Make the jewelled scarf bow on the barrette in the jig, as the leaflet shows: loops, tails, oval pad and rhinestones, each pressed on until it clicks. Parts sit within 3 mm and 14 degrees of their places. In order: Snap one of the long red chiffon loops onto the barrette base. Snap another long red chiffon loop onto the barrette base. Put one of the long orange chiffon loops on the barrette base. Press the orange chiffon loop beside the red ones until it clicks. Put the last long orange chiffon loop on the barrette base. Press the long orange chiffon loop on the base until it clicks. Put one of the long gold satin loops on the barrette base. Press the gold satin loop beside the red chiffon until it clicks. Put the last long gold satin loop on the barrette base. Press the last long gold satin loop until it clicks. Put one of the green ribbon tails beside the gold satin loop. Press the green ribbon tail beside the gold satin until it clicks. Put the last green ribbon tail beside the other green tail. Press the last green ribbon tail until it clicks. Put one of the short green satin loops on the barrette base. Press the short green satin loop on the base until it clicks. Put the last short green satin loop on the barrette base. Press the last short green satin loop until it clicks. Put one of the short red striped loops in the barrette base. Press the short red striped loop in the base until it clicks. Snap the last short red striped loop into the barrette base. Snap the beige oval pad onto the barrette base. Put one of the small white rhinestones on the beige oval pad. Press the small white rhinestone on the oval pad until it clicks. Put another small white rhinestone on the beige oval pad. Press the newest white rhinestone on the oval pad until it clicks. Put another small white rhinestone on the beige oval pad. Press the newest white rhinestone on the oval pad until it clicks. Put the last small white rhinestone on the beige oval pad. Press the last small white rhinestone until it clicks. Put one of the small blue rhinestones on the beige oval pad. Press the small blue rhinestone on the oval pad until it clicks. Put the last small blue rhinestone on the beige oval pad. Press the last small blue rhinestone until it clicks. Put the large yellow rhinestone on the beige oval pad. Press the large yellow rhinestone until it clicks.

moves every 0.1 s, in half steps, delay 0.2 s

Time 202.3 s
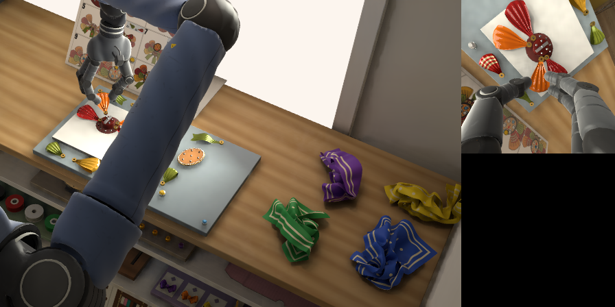C547 R450833616488597478408481466027t500476676i515521677m485531678e513715542

hold
R498498498502498502500
R497502497506498501500
R497504497508498500500
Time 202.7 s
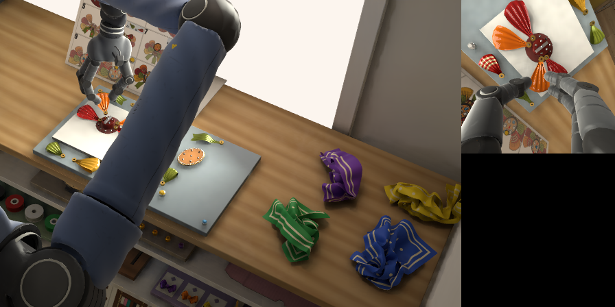C547 R450833616488597479408481466027t500476676i515521677m485531678e514715542

R497504497508500500500
R498502498506500501500
R498502498504498501500
hold
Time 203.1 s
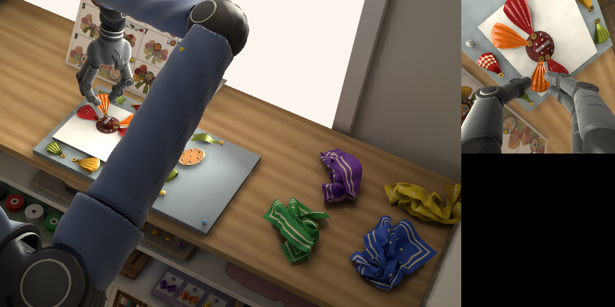C547 R450834616487598484408482464027t500476676i515521677m485531678e517716540

R498498498
hold
R498498498
hold
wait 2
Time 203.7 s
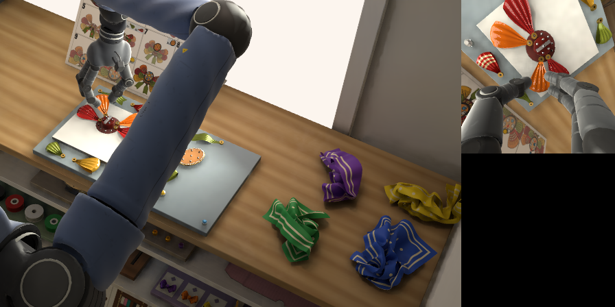C547 R450835616487598484409482464027t500476676i515521677m485531678e518716540

R496500499
R496502499
R498504498
R498504498e497502503
R497504497
R498502498
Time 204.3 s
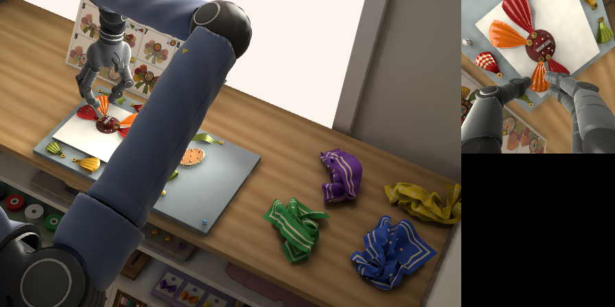C547 R450836616487598484409482464027t500476676i515521677m485531678e518716540

R498504498
hold
R498502498i500500501m500485495
hold
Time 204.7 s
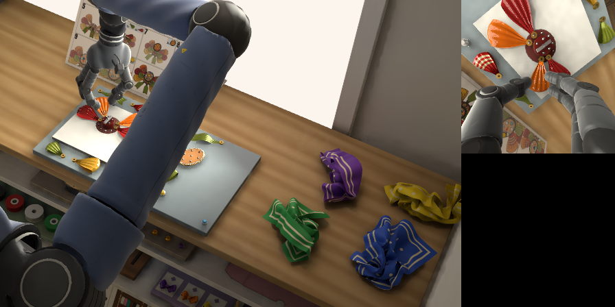C547 R450837616487598484409482464027t500477676i515521677m485531678e518717540

hold
Rt500507497i500494498m500494499
hold
Rt500507498
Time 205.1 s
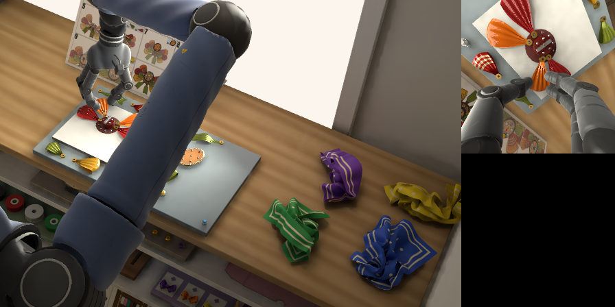C547 R450837616487598484409482464022t500479675i515521678m485526677e518717540

Rm500493499
hold
hold
R498500498502500500500
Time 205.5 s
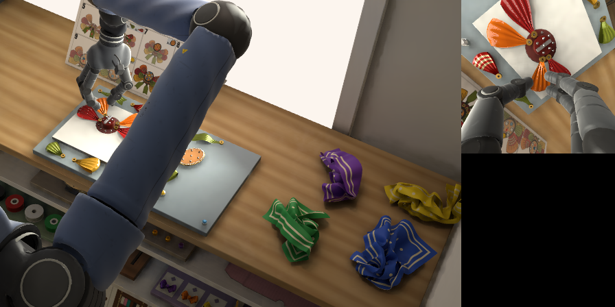C547 R450837616487598485409482464022t500479675i515521677m485526677e518717540

R498500498504500501500
R498500498504500501500
R498500498504500501500
R496500501504500501500
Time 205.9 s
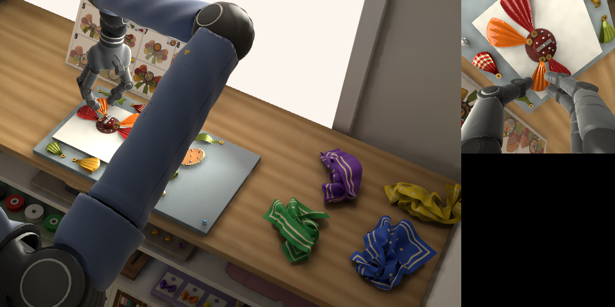C547 R450837616486598487409482463022t500479675i515521677m485526678e520717539

R496500501504500501500
R496500501504500501500
hold
hold
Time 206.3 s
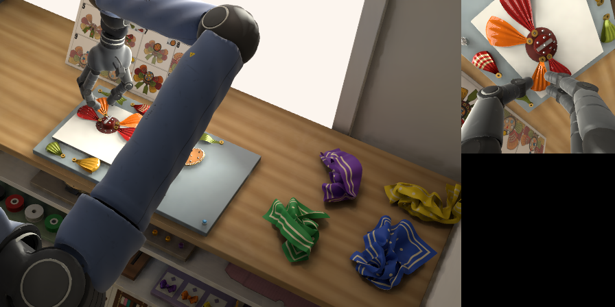C547 R450837616485598489409482463022t500479675i515521677m485526678e523717538

R496498501502502500500
hold
hold
hold
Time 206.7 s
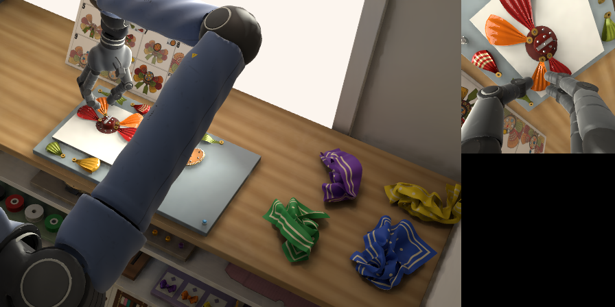C547 R450837616485598490409482463022t500479675i515521677m485526678e523718537

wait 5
R500500498
R499500496m500492498
R499500496
hold
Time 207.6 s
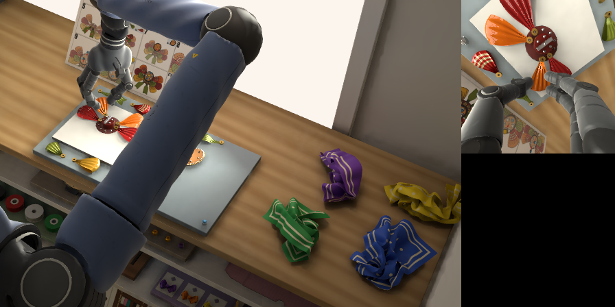C547 R450837616484598491409482463022t500479675i515521677m485526678e524718537

hold
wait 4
R498500498502498500500
R499500496
R499500496504500499500
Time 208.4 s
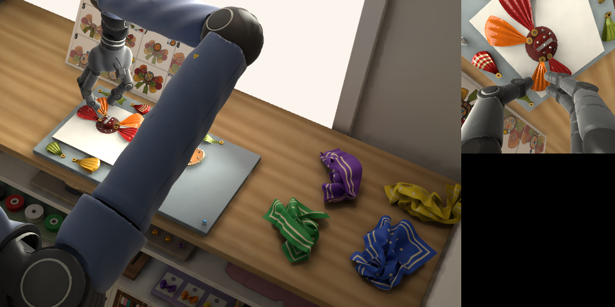C547 R450837616484598491409482463022t500479676i515521677m485526678e524718537

R497500497504500501500
R497500497504500501500
R498500498504500501500
R498500498504500501500
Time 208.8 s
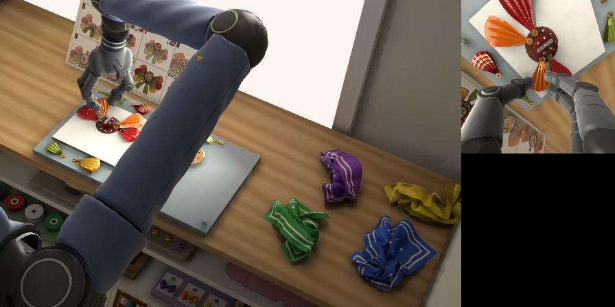C547 R450837615483598494409482462022t500479676i515521677m485526678e527718535

R498500498504500501500
hold
hold
hold
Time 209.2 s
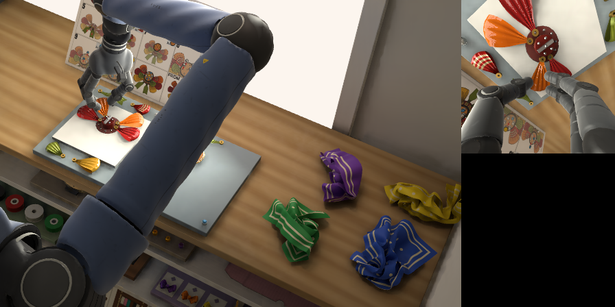C547 R450837615482598496409482462022t500479676i515521677m485526678e529719534

hold
hold
hold
hold
R496500499
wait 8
R496500499502500500500
R496500499504500499500
R496500499504500501500
R496500501504500501500
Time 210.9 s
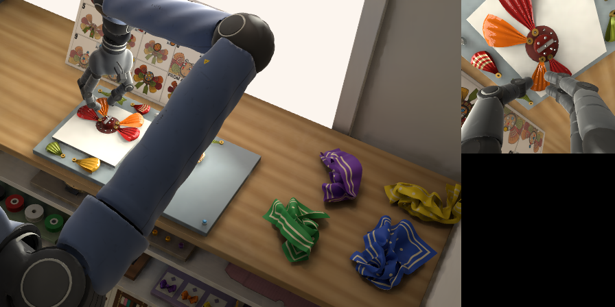C547 R450837615482598497409483462022t500479676i515521677m485526678e530719534

R498500498504500501500
R496500499504500501500
hold
hold
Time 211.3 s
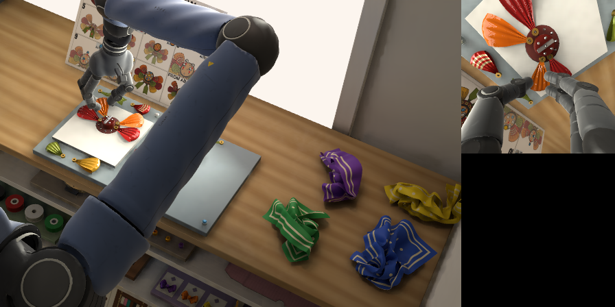C547 R450837615481598500410482461022t500479676i515520677m485526678e532719533

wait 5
Rt500504499i500498500m500496499
Rt500499500i500499500m500499500
Rt500498500i500502500m500502500
Rt500498500i500503500m500503500
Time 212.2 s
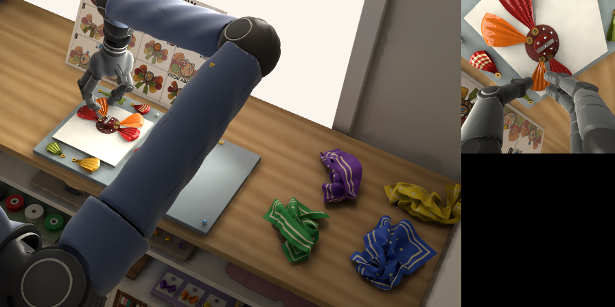C547 R450837615481598500410482461022t500479676i515520677m485526678e532719533

hold
R498500498
Rt500499500i500502501
Ri500502501m500501500
Rt500498500
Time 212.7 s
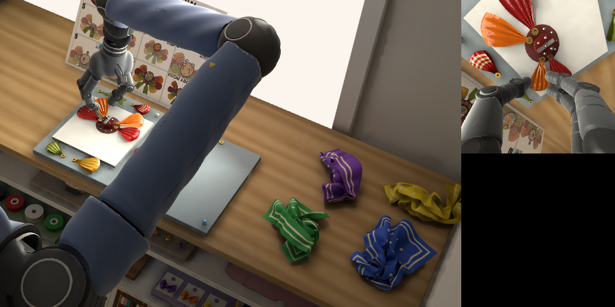C547 R450837615481598500410482461026t500477676i515523677m485528678e532719532

Ri500502500
Ri500502500
Ri500502500
hold
hold
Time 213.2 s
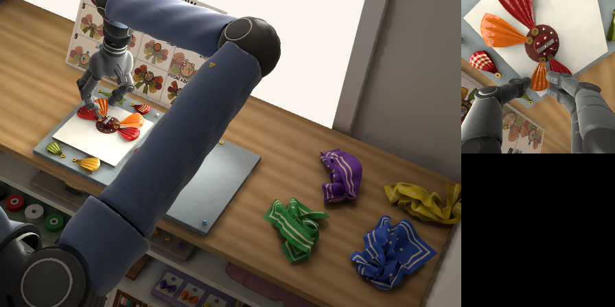C547 R450837615481598500410482461028t500476675i515524677m485529678e532719532

hold
Rt500494500i500499500
Rt500495499
Rt500495499
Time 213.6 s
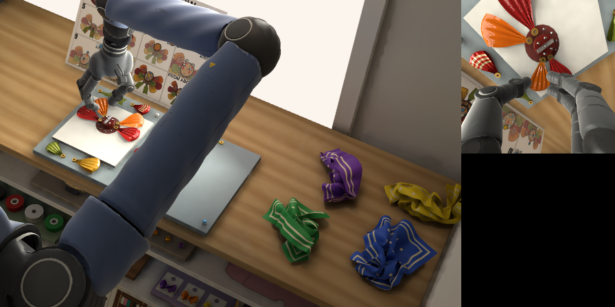C547 R450837615481598500410483461029t500475675i515525677m485529678e532719532

Rt500494500
Rt500491501
Rt500489502
Rt500488502
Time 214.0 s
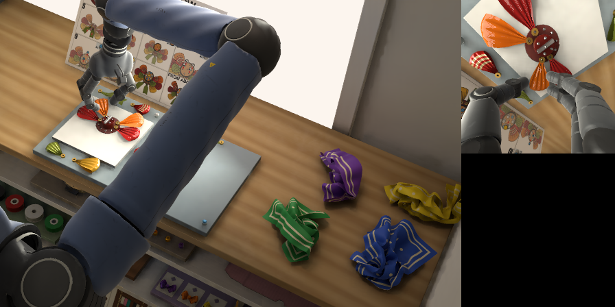C547 R450837615481598500410483461034t500470674i515524677m485529678e532719532

Rt500488502
Rt500493501
Rt500501500
Rt500504500
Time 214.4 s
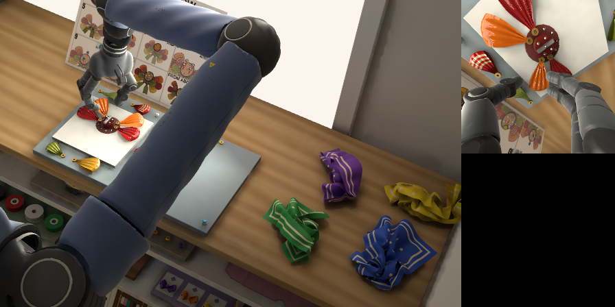C547 R450837615481598500410483461047t500457676i515524677m485529678e532719533

hold
R498496498t500503499
R498492498
R498486498
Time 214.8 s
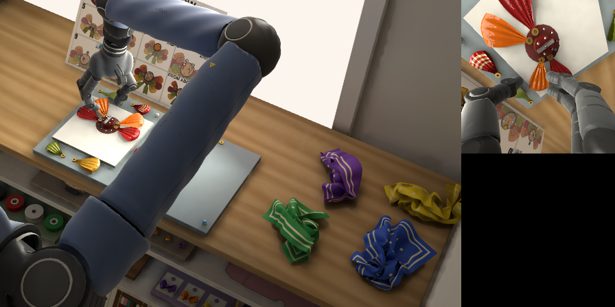C547 R450837615481598500410483461043t500461676i515524677m485529678e532719532

R498480500502500500500i500501500
R500476500504500499500t500499501
R507480494512500499500
R512484491518502500500t500498501e541494464
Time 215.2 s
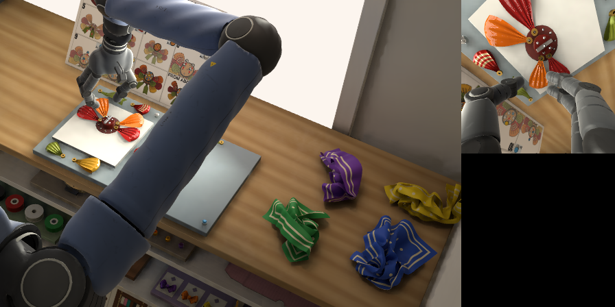C547 R450834615481598502410483461042t500462676i515524677m485529678e533717531

R516488488523502501500
R514490489525502503500
R514494489523502503500
R514498489521502502500
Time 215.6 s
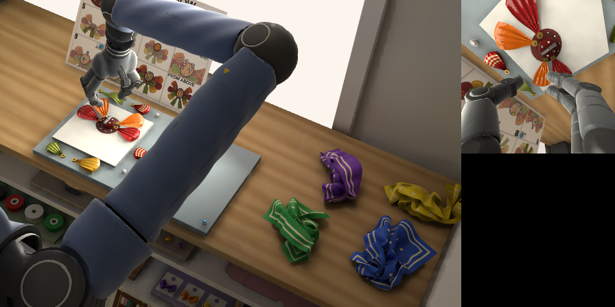C547 R454831614481596518409489460044t500460677i515525677m485529678e543716523

R510506490516502500500
R506510490
R501510494502500502500
R499506496
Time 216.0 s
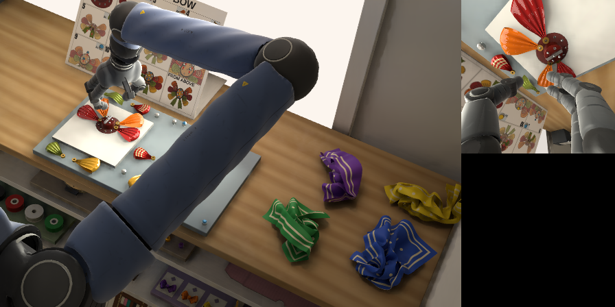C547 R457832612480594529409493460044t500460677i515525677m485529678e549719517

R499502496
hold
hold
hold
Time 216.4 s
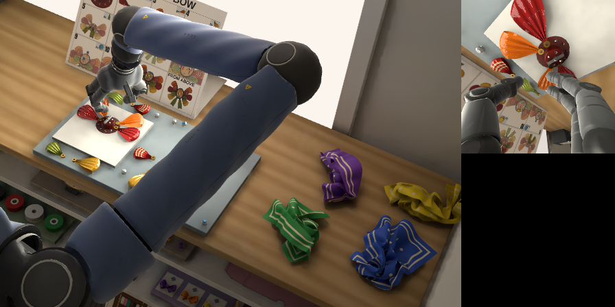C547 R457834611480593529409493460044t500460677i515525677m485529678e551720517

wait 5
R498502498
R496506499
R496508499e499504504
R496508499
R496504499
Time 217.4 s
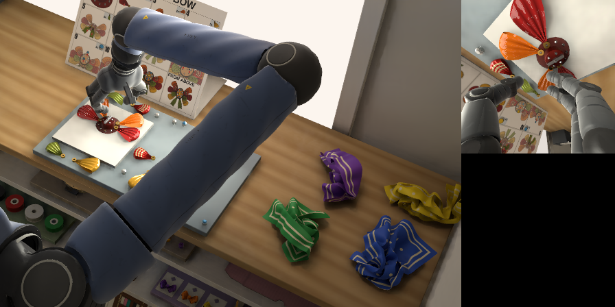C547 R457835611480594529409492460044t500460677i515525677m485529678e550720517

R496504499
R498504498
R498504498
hold
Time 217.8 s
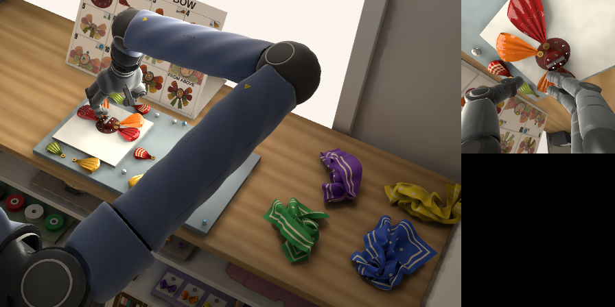C547 R456836611480593529409492460044t500460677i515524676m485529678e550721518

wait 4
R498504498
hold
R498506498i500500501
hold
Ri500501501
hold
hold
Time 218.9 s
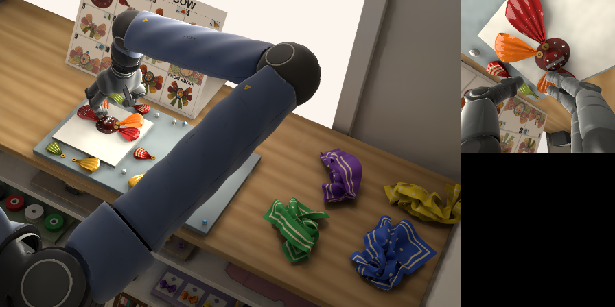C547 R456836611479593529409492460043t500460677i515523676m485529678e550721518

R500494498t500503500i500515503m500507501
R500482498500498498500i500518503
R497466497495492495500i500518502
R496454493490486490500i500505501m500502500
R496458491487484487500i500498500
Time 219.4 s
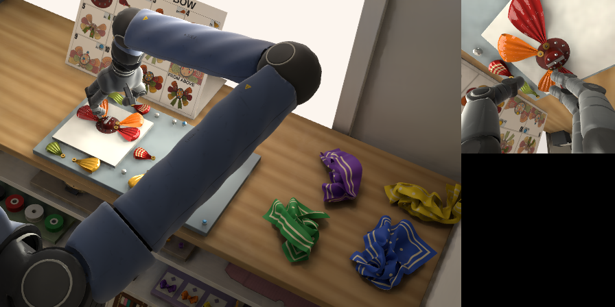C547 R457833611480594527410492458052t500463677i515538678m485535678e549719517

R494470493487486487500e453456519
R495482495490490490500i500497500
R498488498494494493500
R500494498497496497500i500499500
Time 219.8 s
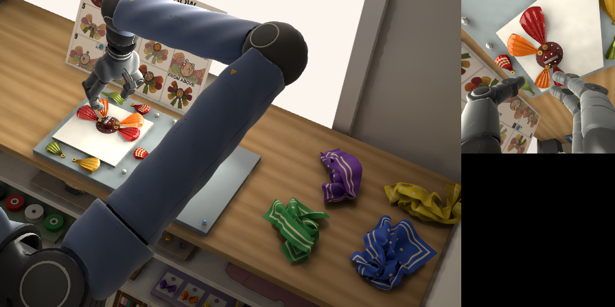C547 R456827609485598517414496449051t500463677i515537678m485535678e541709520

hold
hold
hold
R501498494500494498500t500502499i500498499m500498499
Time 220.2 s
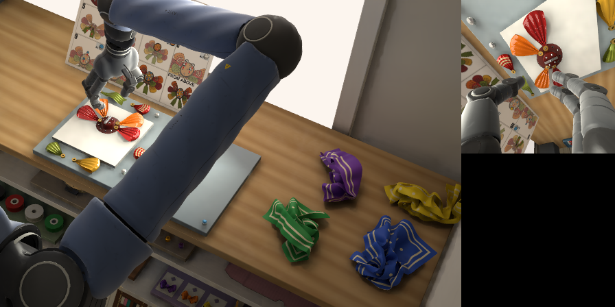C547 R456826609486598515415496448050t500463677i515536679m485535678e540708520

R503498487500486498500t500505499i500495499m500496499
R505498478501476496500t500502500i500498500m500499500
R508498472501468496500t500504500i500496500m500496500
R510496469501464496500t500499500i500501500m500501500
